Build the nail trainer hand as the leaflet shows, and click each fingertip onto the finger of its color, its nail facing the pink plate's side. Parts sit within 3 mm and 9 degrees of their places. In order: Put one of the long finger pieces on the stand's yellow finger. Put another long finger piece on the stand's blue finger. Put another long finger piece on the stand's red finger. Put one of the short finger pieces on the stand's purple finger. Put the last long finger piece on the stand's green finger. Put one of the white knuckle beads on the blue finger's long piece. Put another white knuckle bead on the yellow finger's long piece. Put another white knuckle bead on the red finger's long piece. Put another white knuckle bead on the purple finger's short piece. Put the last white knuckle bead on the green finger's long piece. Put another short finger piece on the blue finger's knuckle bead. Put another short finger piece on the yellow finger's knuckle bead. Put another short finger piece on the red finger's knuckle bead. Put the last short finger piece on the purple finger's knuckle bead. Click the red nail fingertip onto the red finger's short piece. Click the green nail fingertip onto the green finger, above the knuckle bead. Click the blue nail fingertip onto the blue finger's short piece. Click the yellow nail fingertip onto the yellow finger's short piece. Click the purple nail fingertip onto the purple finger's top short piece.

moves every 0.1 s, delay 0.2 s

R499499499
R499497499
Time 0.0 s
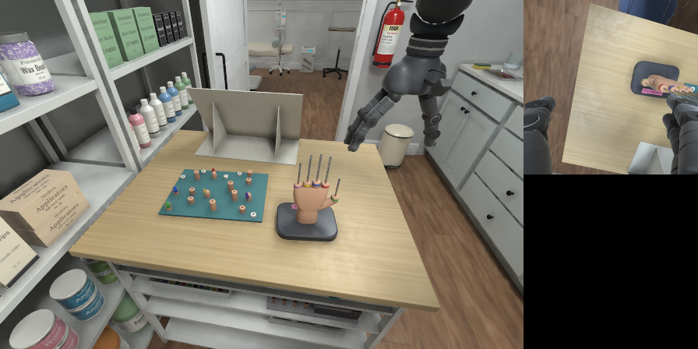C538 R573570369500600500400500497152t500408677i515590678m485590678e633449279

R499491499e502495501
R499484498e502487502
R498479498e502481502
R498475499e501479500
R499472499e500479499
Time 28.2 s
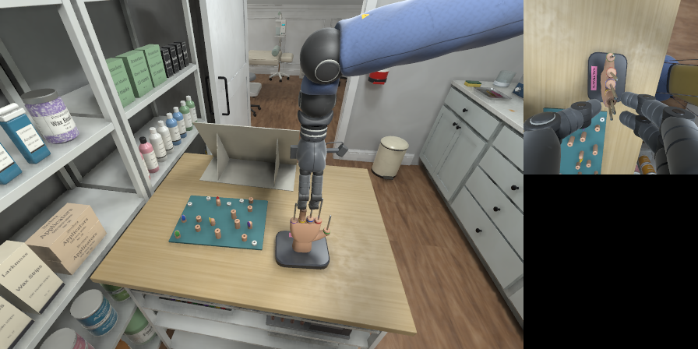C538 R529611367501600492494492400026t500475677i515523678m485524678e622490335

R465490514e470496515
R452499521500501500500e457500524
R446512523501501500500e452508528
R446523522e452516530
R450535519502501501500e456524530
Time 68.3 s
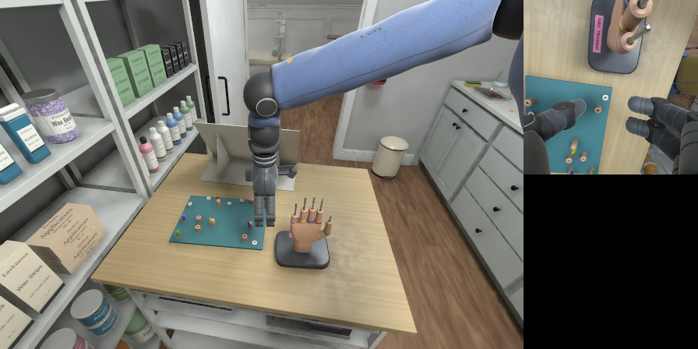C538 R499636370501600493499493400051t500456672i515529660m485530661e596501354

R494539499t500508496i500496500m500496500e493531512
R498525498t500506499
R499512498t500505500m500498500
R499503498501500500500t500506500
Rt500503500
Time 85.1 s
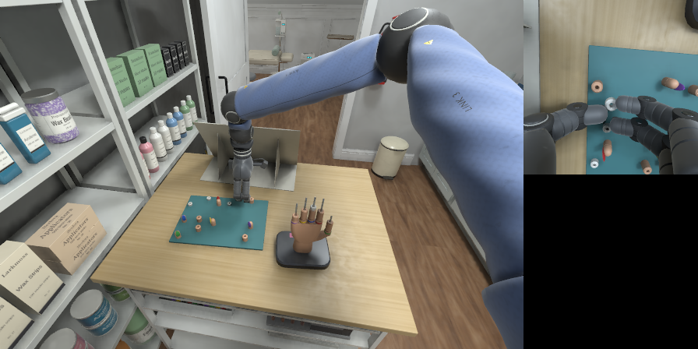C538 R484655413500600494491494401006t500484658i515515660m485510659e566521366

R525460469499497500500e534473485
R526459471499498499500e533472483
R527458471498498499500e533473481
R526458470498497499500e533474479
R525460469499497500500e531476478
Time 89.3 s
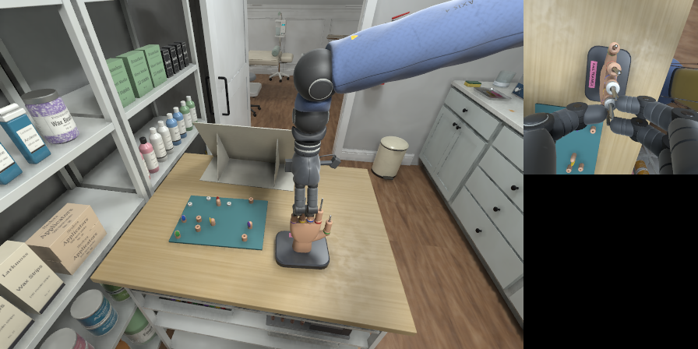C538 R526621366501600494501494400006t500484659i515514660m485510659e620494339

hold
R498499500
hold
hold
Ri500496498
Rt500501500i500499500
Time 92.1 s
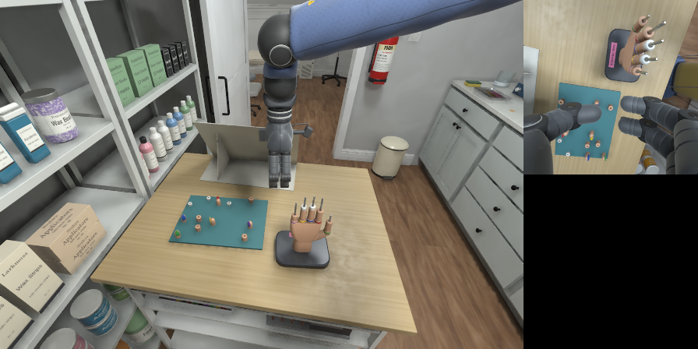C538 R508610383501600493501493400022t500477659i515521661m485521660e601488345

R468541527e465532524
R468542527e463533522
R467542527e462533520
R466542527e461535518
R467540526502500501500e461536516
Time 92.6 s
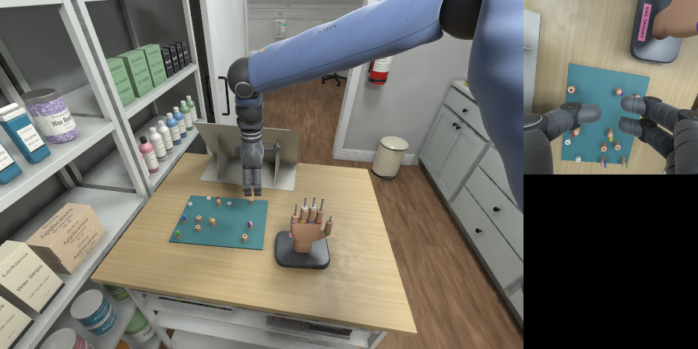C538 R490633399501600492501492400022t500477659i515521661m485521660e579503359

R470536524e463531512
R473528522e466527509
R478519517
R485512511
R493505505
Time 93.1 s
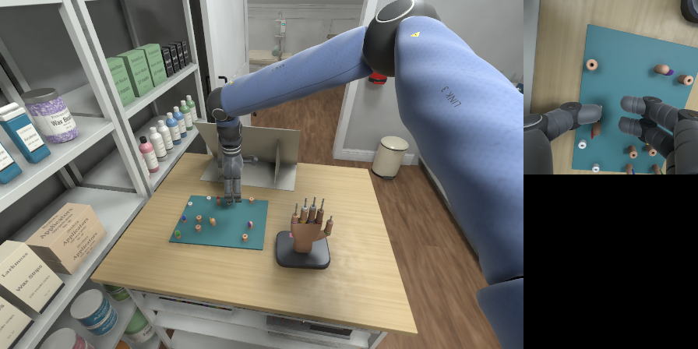C538 R473654413500600493501493400022t500477659i515521661m485521660e557520366

hold
hold
hold
R499510499
R499520498
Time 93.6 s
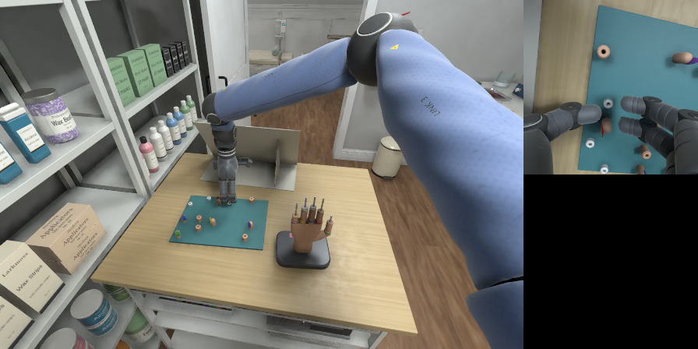C538 R469658416500600494501494400022t500477659i515521661m485521660e553523367

R498522498
R498517499
R499512499
R500508498
R499503498
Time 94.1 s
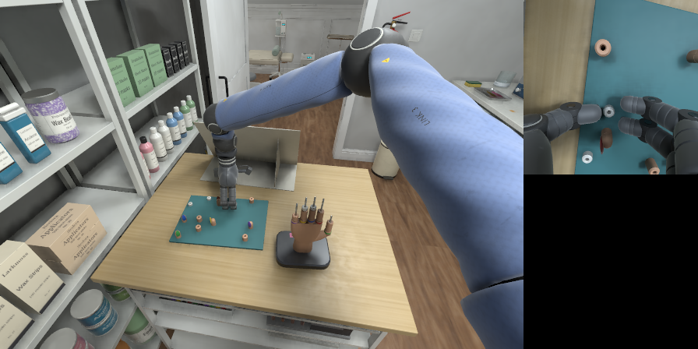C538 R469667416500600494501494400022t500477659i515521661m485521660e552529368

R499500499
hold
hold
Rt500506500i500495500m500496500
Rt500507500m500495500
Ri500494499m500495500
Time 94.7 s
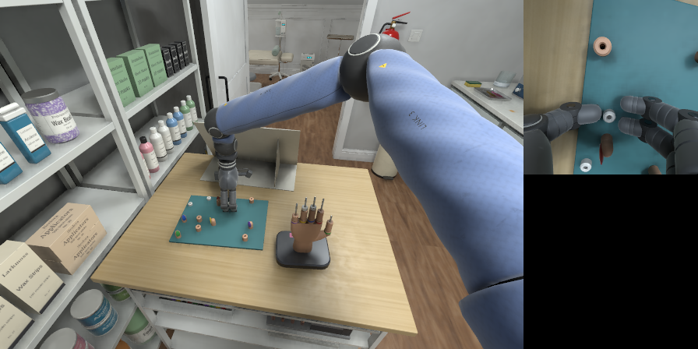C538 R469669416500600494501494400022t500477659i515521661m485521660e552531369

Rt500504499i500494499m500495500
Rt500503500i500496500m500495500
Rt500499499i500500499m500500499
Rt500500498i500500499m500499498
Rt500501498m500498498
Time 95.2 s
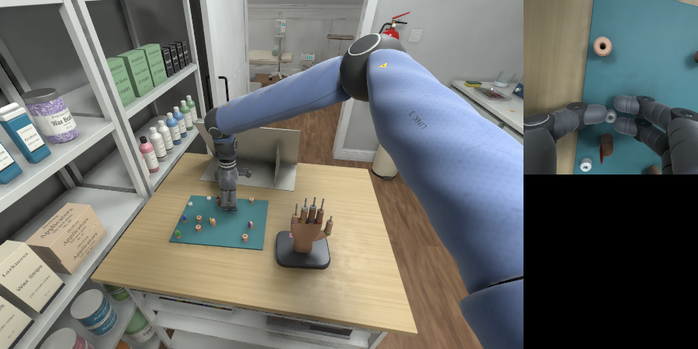C538 R469669416500600494501494400008t500484659i515513660m485515661e552531369

hold
Rt500502499i500498500
R499498499t500503499m500497500
R499497499
R499495499i500499500
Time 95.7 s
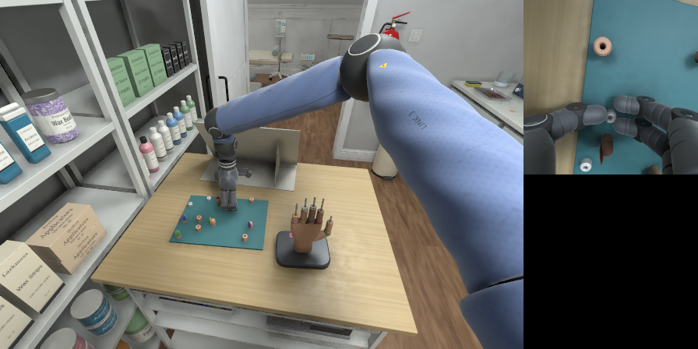C538 R469669416500600494501494400008t500484658i515513659m485515659e552531369

R499492499t500503499i500499500m500496498
R499489499m500495498
R499486498i500499500
R499486498
R499490499i500499500
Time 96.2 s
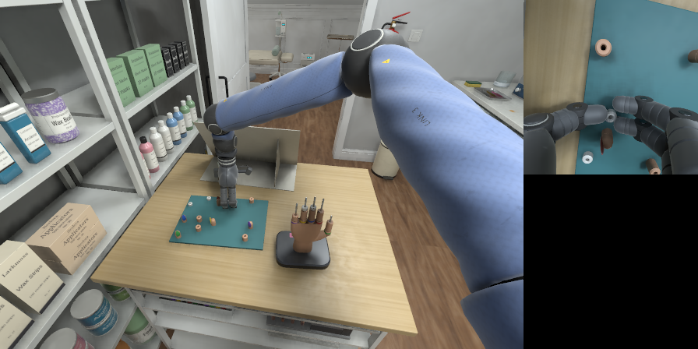C538 R469665416500600494501494400006t500484658i515511659m485515660e552529368

hold
hold
hold
R506492494
R514484488e515486497
R523475484
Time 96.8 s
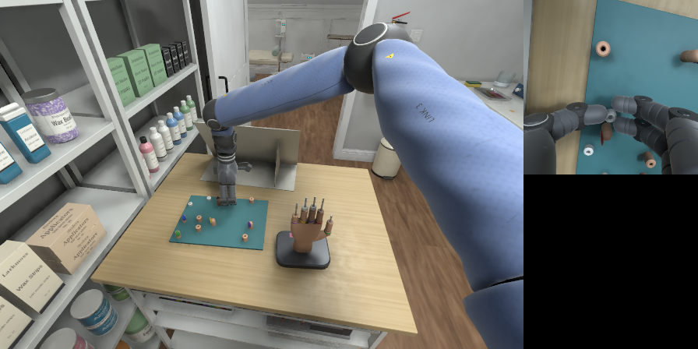C538 R469662416500600494501494400006t500484658i515510659m485515660e553527368

R529468480
R532464477
R533463475
R534463474
R535463474e538474484
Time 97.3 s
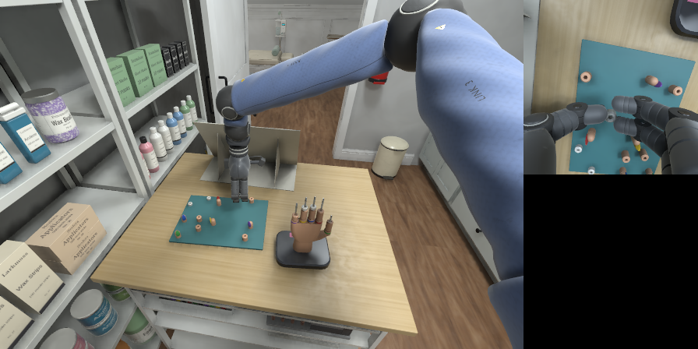C538 R482648407500600495501495400006t500484659i515510659m485515660e570514364

R534464474e537474482
R534464473
R535465473
R536466474
R537467473e538481475
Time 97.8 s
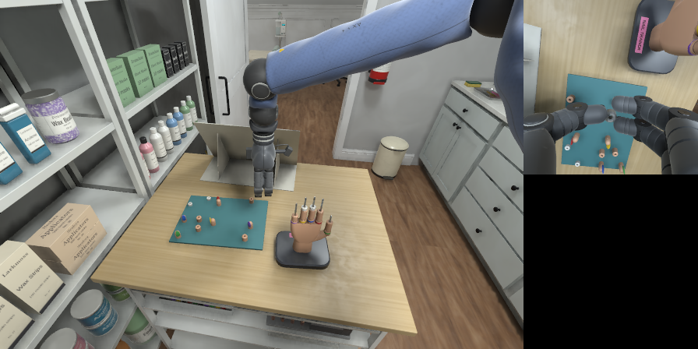C538 R502629393499600495501495400006t500484659i515510659m485515660e593500354

R537468472e538481472
R538471471e539486471
R539475470e540490471
R539478471e540493471
R538482472e538496471
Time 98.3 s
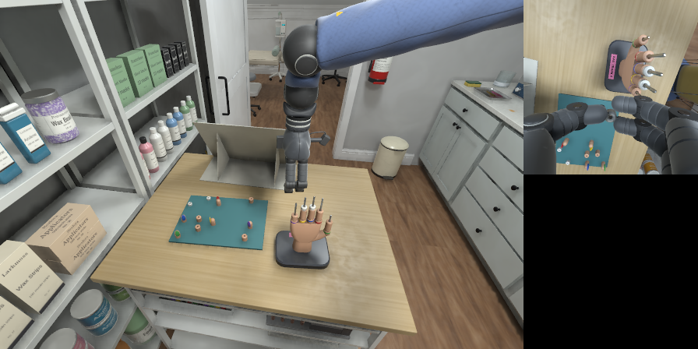C538 R523612379499600495501495400006t500484659i515510659m485515660e616488338

R530490477e529500477
R520495484
R508497492
hold
hold
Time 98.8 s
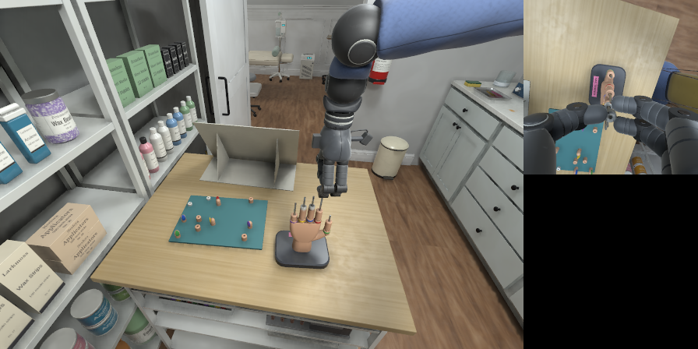C538 R540604366499600495501495400006t500484659i515510659m485515660e634486324

Rm500494497
R500499498
hold
R500499498
hold
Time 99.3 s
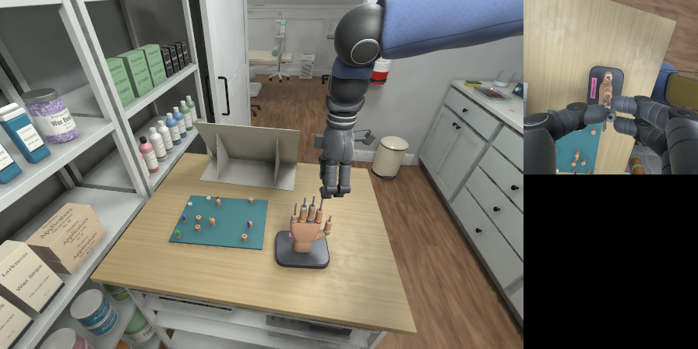C538 R541604365500600494501494400006t500484659i515510659m485515660e635486324

R499499498
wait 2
R499498499
R499501500500500501500
R499508501500500503500
R499511501501500503500
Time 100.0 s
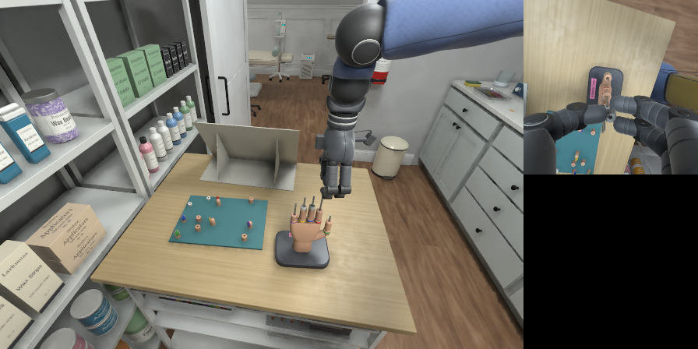C538 R542604365500600494501494400006t500484659i515510659m485515660e635486324

R498508500501500502500
R498505499
R498505498
R498505498
R499504499
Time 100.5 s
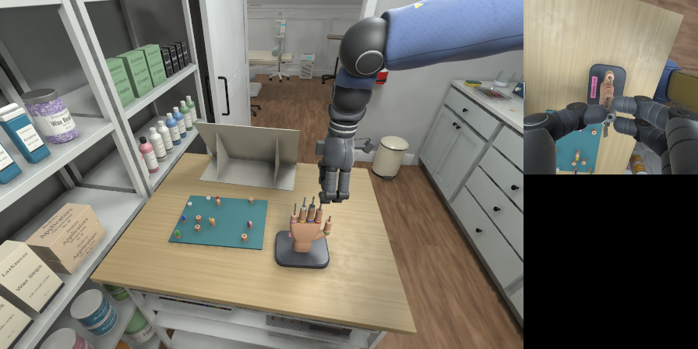C538 R541609366496600495501495400006t500484659i515510659m485515660e638491324

R499503500
R499502499
R499505499
R499511499e500506504
R499515499e500507505
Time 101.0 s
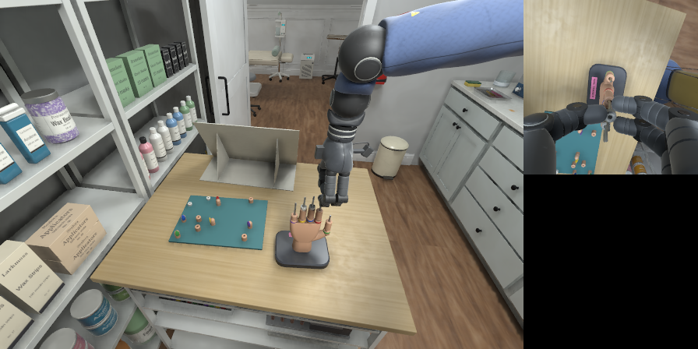C538 R541612366496600495501495400006t500484659i515510659m485515660e638492325

R499516500
R499514500
R499510500
R499506499
hold
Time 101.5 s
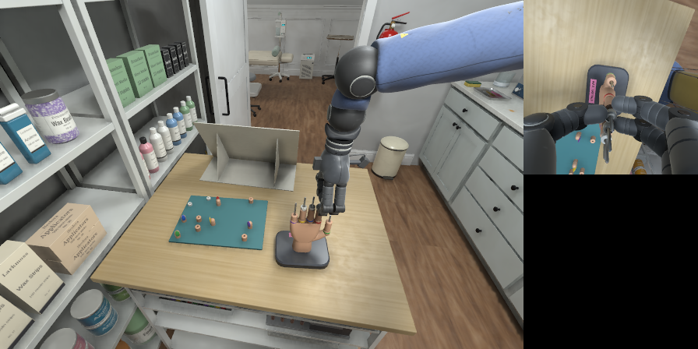C538 R541621366496600494502495400006t500484658i515510659m485515660e637496328

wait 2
Rt500501500m500497499
Rt500501500m500499500
Rt500498500i500502500m500502500
Rt500497500i500503500m500503500
Rt500495500i500505500m500505500
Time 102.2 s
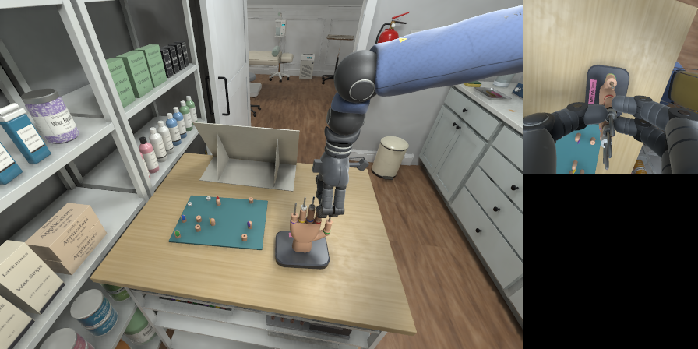C538 R541622366496600495501495400006t500484659i515510659m485515661e637497329

Rt500494500i500509501m500505500
Ri500508501
hold
hold
Ri500501500
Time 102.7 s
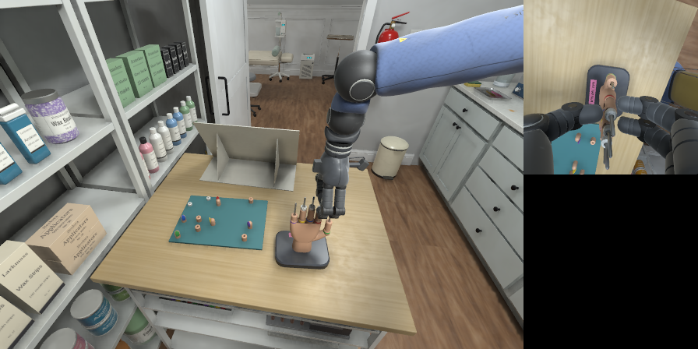C538 R541622366496600495501495400019t500478659i515519660m485521661e637497329

R499493499i500501500
R499482499
R496470501e500486491
R492461503e495480491
R484462507e487481498
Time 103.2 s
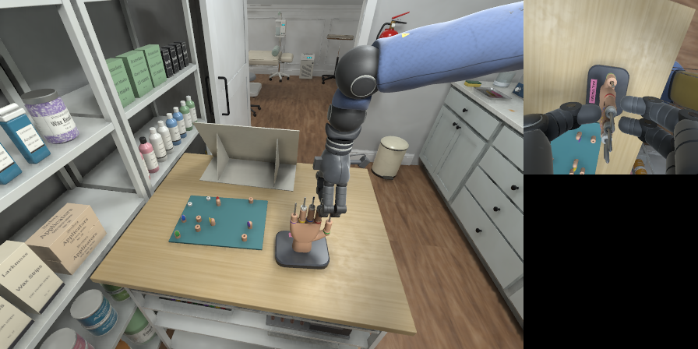C538 R541619366496600495501495400022t500477659i515521660m485521661e638496328

R475473512e478486508
R464489519e467493520
R454506526500500499500e456501531
R450518529e451509537
R450525529e452515536
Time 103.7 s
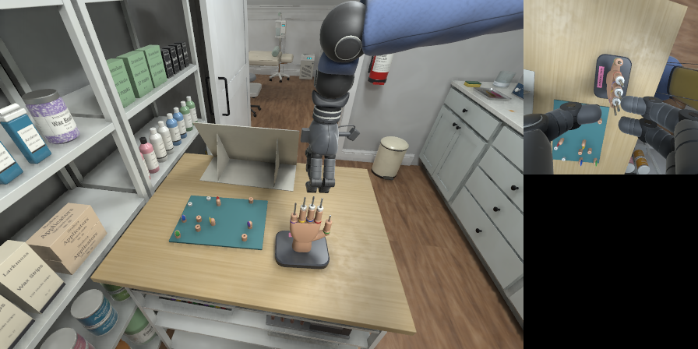C538 R530604373496600495501495400022t500477659i515522660m485521661e627486330

R451531528501500500500e451519535
R452535526501501500500e450525534
R451535526501501500500e449526531
R451535525501500500500e448527528
R452535525e449528525
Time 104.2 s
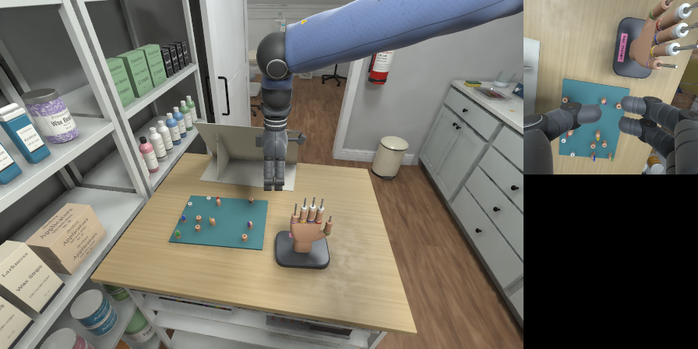C538 R504619389498600493501493400022t500477659i515522660m485521661e598493349

R454535525501500500500
R454534526
R453534528502501500500
R452533529
R451532528502500500500e439532508
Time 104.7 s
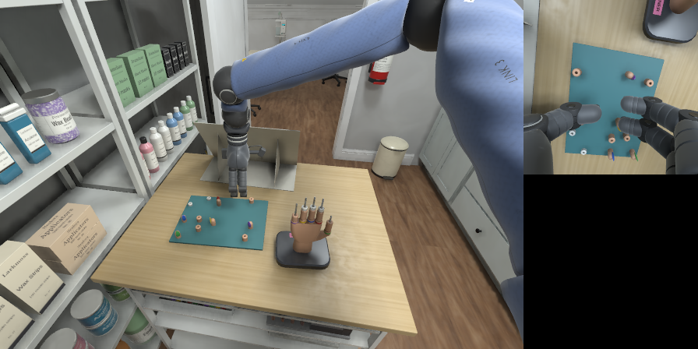C538 R478639403499600492501492400022t500477659i515522660m485521661e568509362

R452528527
R454522526502500500500
R462514522
R473508515
R484503509
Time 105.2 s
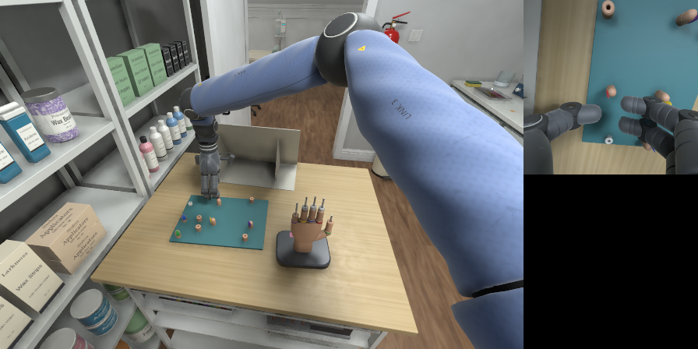C538 R452655419500600492500492400022t500477659i515522660m485521661e535525366

R494499503
hold
hold
hold
hold
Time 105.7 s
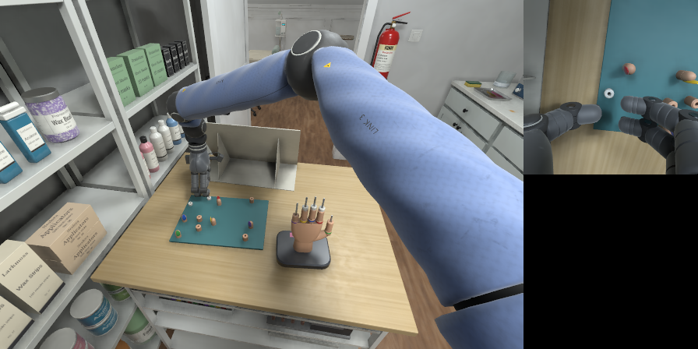C538 R444657424500600494500494400022t500477659i515522660m485521661e525529365

hold
R499499500
hold
hold
R500499499
hold
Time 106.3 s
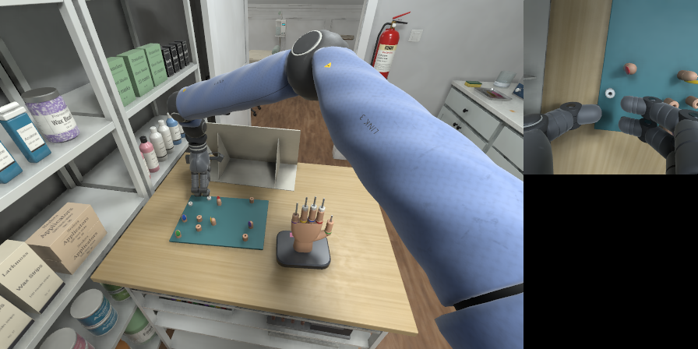C538 R443657424500600494500494400022t500477659i515522660m485521661e525529365

R500501499
R500510498
R500519497
R501521497
R501517499
R501512498
R500508497
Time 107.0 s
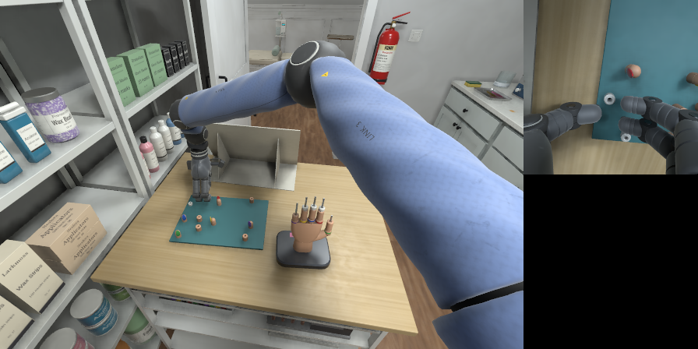C538 R444664424500600494500494400022t500477659i515522660m485521661e525534365

R499503498
hold
hold
hold
Rt500505500i500495500m500494500
hold
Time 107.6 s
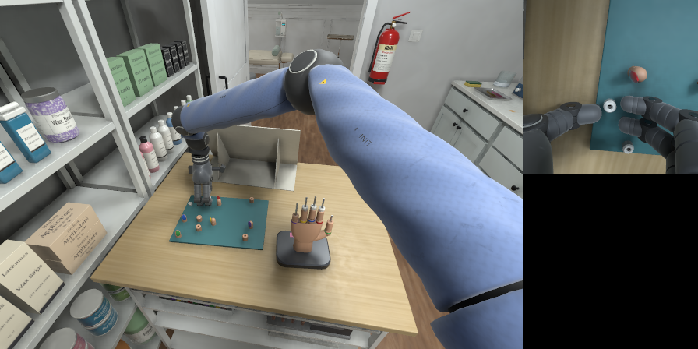C538 R444669424500600494500494400022t500477659i515522660m485521661e525537366

Rt500505500i500495500m500494499
Rt500504500i500495500m500495499
Ri500495500
Rt500503500
Rt500500499i500499499
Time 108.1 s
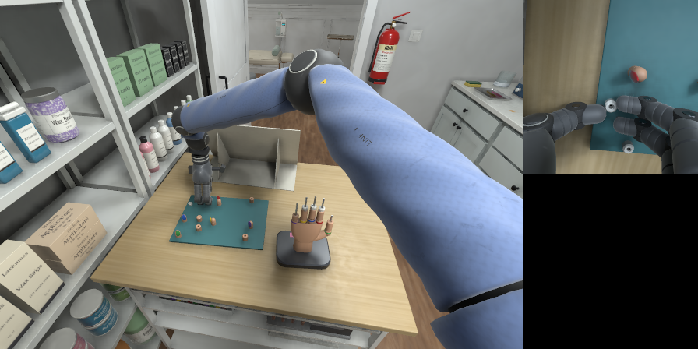C538 R444669424500600494500494400009t500483659i515515660m485514660e525537366

Rt500501498i500498498m500499499
hold
Rt500503498i500497499m500498499
R500498499m500498500
R500497498m500498500
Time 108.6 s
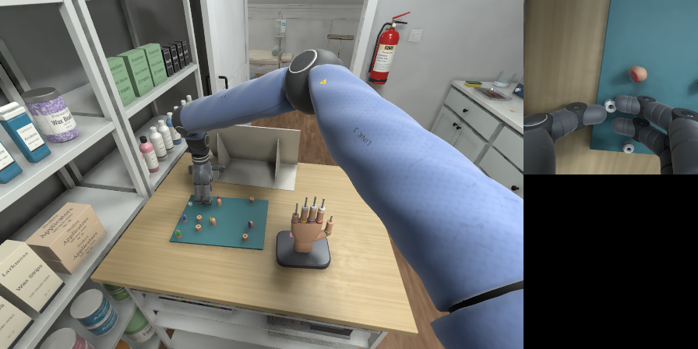C538 R444669424500600494500494400007t500483658i515514660m485512659e525537366

R500494498t500503499
R500491499i500496498
R500488500t500503499i500495498m500499500
R500486499
R500488499
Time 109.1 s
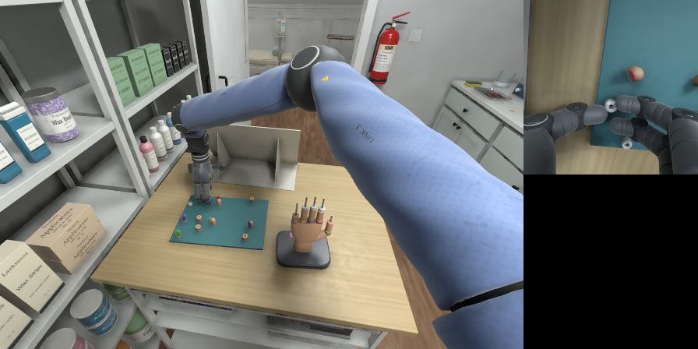C538 R444666424500600494500494400006t500484658i515515660m485510659e525536366

R499494499
hold
hold
hold
R504491495e500495500
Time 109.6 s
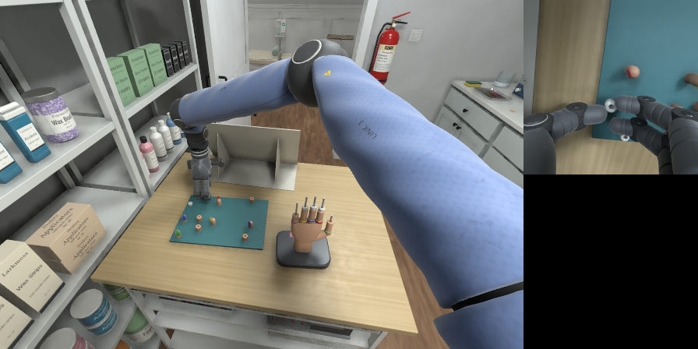C538 R444662424500600494500494400006t500484659i515514660m485509659e526533365

R509482491e509486500
R518474485e523480501
R526471478e534477501
R532468475500501500500e540475500
R534469473e542475498
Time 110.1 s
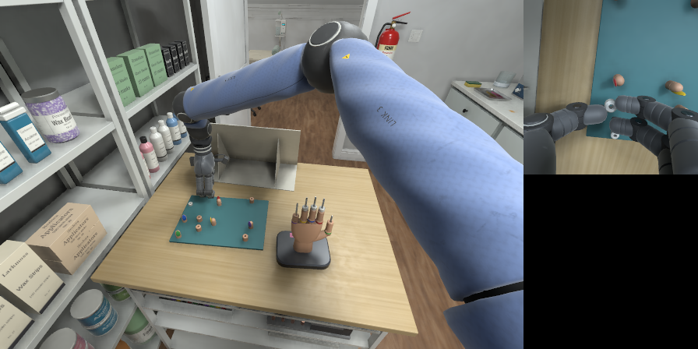C538 R450655419500600495500495400006t500484659i515514660m485509659e533526365

R534469473499501500500e541476496
R534469473
R533470473498501499500
R533471473498501499500
R534472472
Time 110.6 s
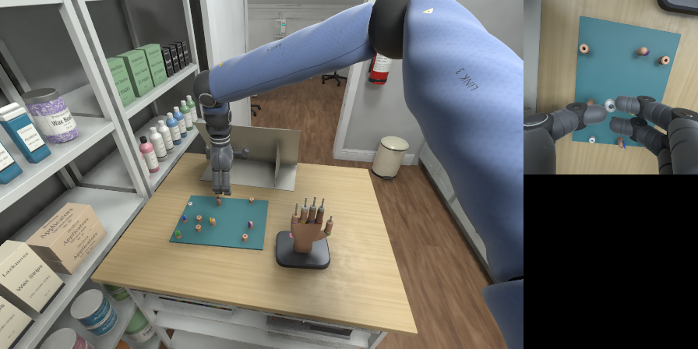C538 R469638405499600495498495400006t500484659i515514660m485509659e558510363

R535473471499501499500e540480487
R535474470e539481485
R535473470499501499500e540483484
R536474471e541485483
R537476471498501500500e541486481
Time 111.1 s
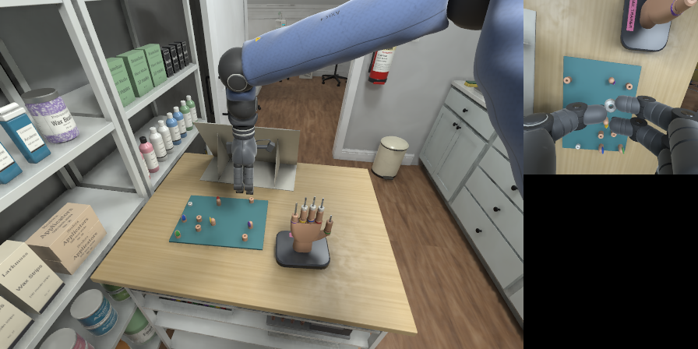C538 R488623389500600495496495400006t500484659i515514660m485509659e581498356

R537479471
R538481471499501499500
R536485472
R533490473
R526494478e527498485
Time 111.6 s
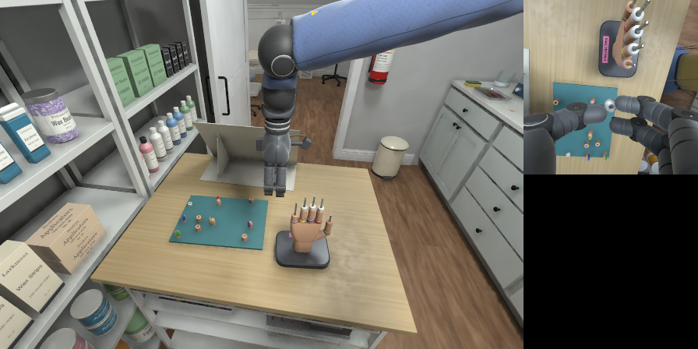C538 R509611374499600495494495400006t500484659i515514660m485509659e605490345

R517496486e518498489
R508498493
R501499497
hold
hold
